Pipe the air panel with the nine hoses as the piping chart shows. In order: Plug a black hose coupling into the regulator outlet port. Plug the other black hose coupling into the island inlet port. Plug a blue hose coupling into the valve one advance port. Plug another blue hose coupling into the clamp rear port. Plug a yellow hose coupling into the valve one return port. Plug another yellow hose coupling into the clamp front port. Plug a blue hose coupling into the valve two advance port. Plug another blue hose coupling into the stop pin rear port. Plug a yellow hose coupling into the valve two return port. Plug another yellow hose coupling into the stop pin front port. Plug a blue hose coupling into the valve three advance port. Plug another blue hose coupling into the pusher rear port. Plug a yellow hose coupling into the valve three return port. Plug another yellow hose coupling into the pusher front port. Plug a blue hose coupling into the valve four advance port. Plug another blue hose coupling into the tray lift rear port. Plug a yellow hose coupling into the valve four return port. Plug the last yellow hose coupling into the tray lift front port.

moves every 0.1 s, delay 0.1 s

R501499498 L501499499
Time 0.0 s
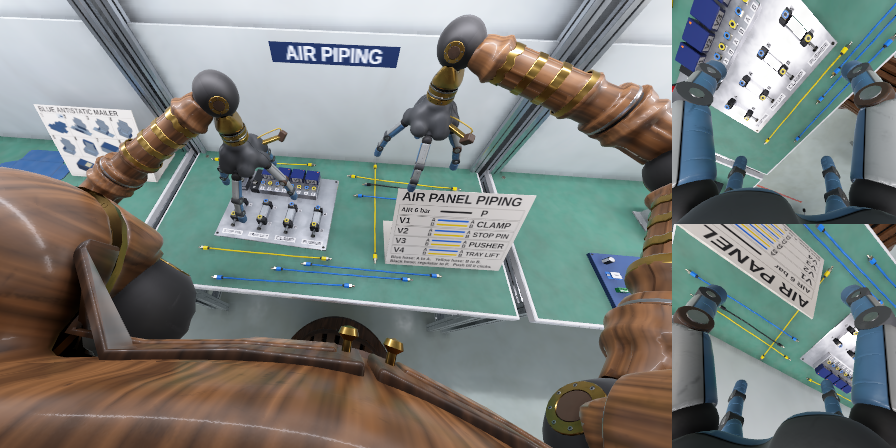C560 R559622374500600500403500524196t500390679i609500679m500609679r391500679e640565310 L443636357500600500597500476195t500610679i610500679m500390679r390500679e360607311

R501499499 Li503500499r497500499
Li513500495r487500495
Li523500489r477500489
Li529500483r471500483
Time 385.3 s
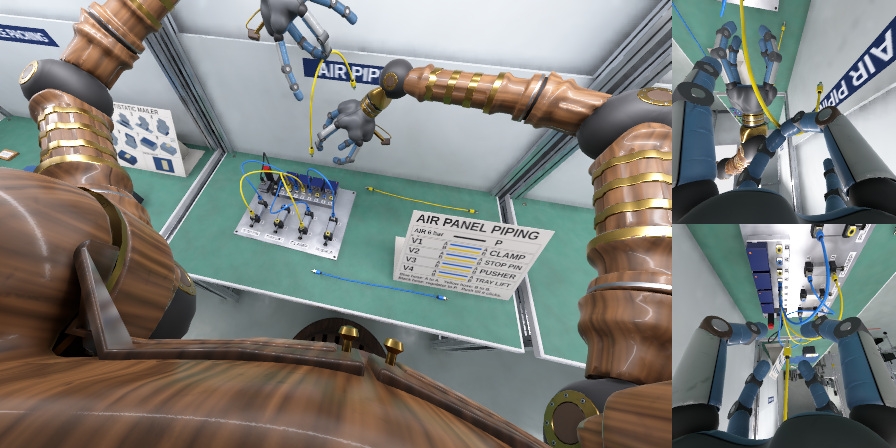C560 R497634399443582511427456448070t500455679i545500678m500545678r455500678e617560325 L493576417563577501451539578000t500507664i616500677m500490664r384500677e382561346

hold
hold
hold
hold
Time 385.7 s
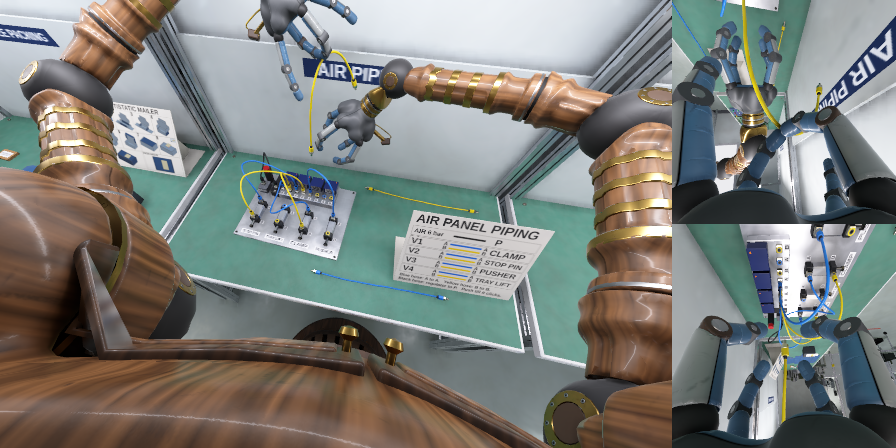C560 R497634399443582511427456448070t500455679i545500678m500545678r455500678e617560325 L493576417563577501451539578000t500507664i616500677m500490664r384500677e382561346

hold
hold
hold
R486501501t500503500i498500500m500498500r502500500
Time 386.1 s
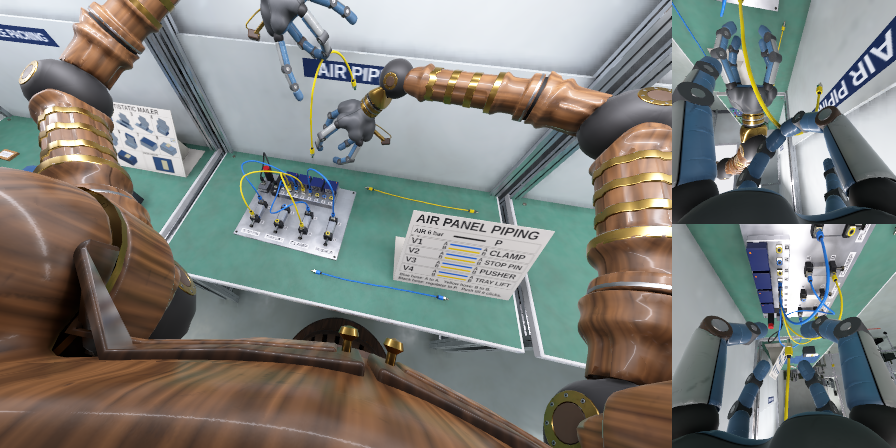C560 R497634399443582511427456448070t500455679i545500678m500545678r455500678e617560325 L493576417563577501451539578000t500507664i616500677m500490664r384500677e382561346

R472503503t500505500i497500500m500496500r504500500e476505512
R467505504501500500500e471505514 L500499498
R470505504t500505500i497500500m500496500r504500500e473505512 L500499498
R478507502t500504500i497500500m500496500r504500500e477508510
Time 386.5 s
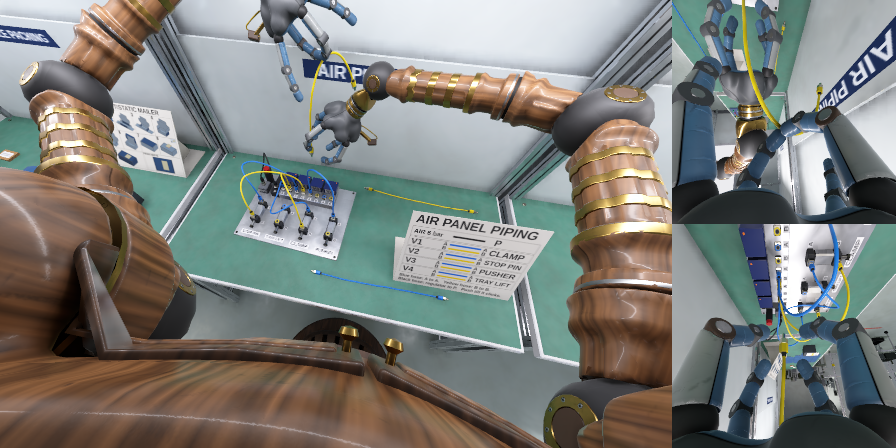C560 R484636401443582511427456448061t500460679i542500678m500541678r459500678e606561330 L493576417563577501451539578000t500507664i616500677m500490664r384500677e382561346

R486507502i497500500m500496500r504500500e483508507
R494505500i497500500e490508504
Ri497500500e495504502
R500499498t500503499i496500499m500496499r504500499
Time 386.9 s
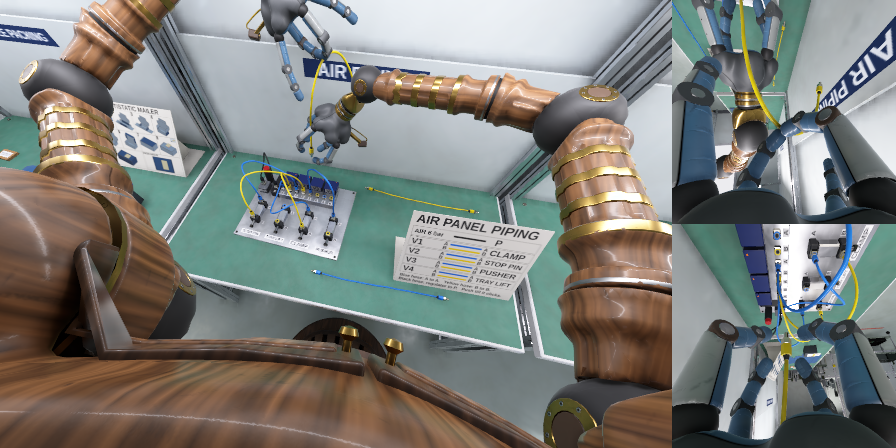C560 R480639402443582511427456448055t500463679i539500678m500537678r463500678e603562332 L493576416563577501451539578000t500507664i616500677m500490664r384500677e382561346

Rt500500501i500500501m500499500r501500500
Rt500502500i498500500m500498500r502500500
Rt500499501i500500501m500501501r499500501
Rt500502500m500500501r500500501
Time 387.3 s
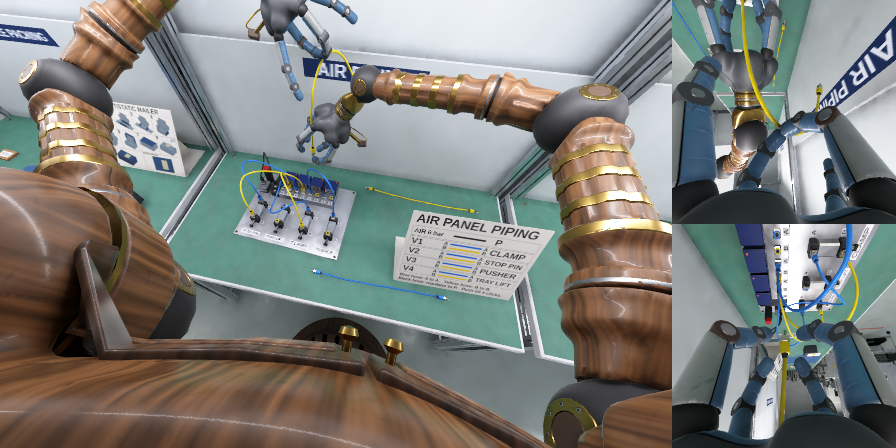C560 R480638402443582511427456448052t500465679i537500678m500536678r464500678e602562332 L493576416563577501451539578000t500507664i616500677m500490664r384500677e382561346

Rt500507500i494500500m500495500r505500500
Rt500513500i489500500m500488500r512500500
R501499498t500512500i488500500m500488500r512500500
Rt500513500i488500500m500488500r512500500
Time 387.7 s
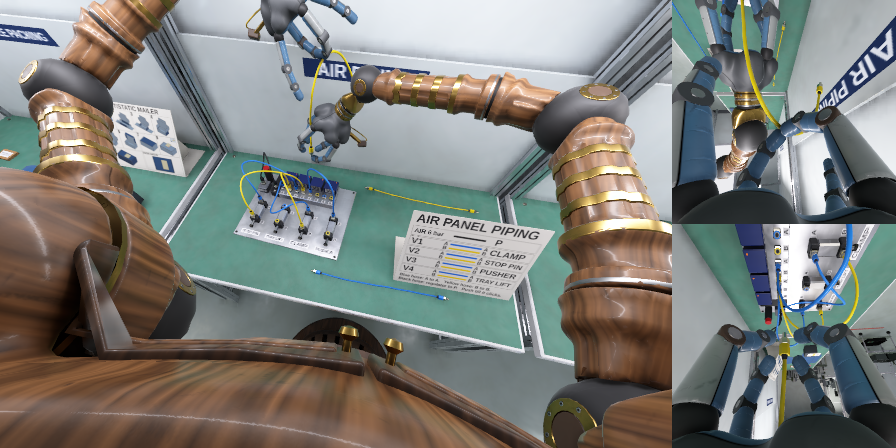C560 R480638402443582511427456448032t500476679i528500679m500527679r473500679e602562332 L493576416563577501451539578000t500507664i616500677m500490664r384500677e382561346

Rt500511500i487500500m500487500r513500500
Rt500506500i488500500m500489500r511500500
Rt500504499i494500499m500493499r507500499
Rt500504497i496500497m500496497r504500497
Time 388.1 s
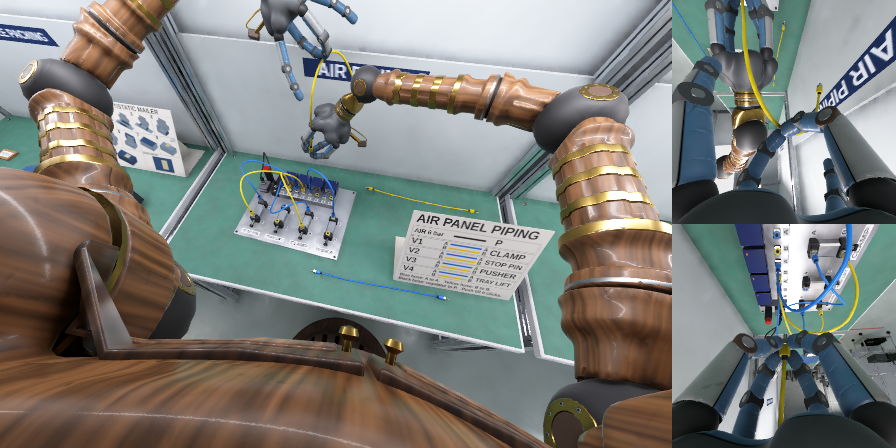C560 R480638402443582511427456448013t500484680i518500680m500517680r484500680e602562332 L493576416563577501451539578000t500507664i616500677m500490664r384500677e382561346

Rt500510495i489500493m500489493r511500493
Rt500510494i487499492m500488492r511500493
Rt500511494i486499492m499486492r512500493
Ri485498492m499486492
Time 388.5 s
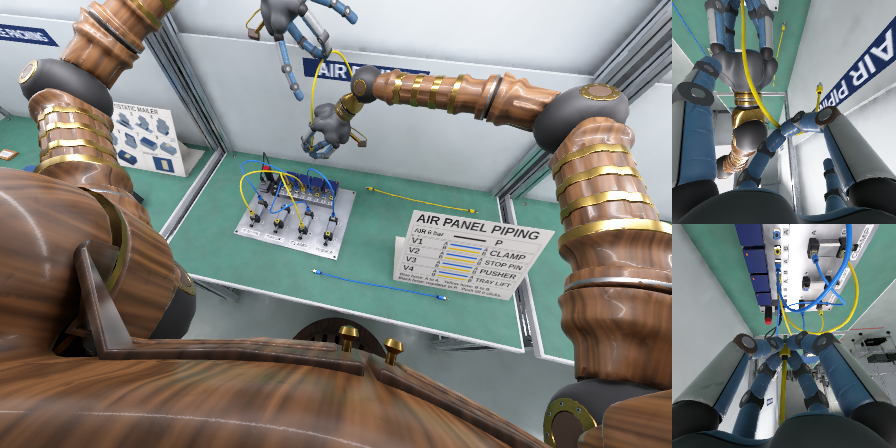C560 R480638402443582511427456448010t500486678i517501679m501516678r486500678e602562332 L493576416563577501451539578000t500507664i616500677m500490664r384500677e382561346

Rt500511494i484498491m499485492r513500493
hold
hold
hold
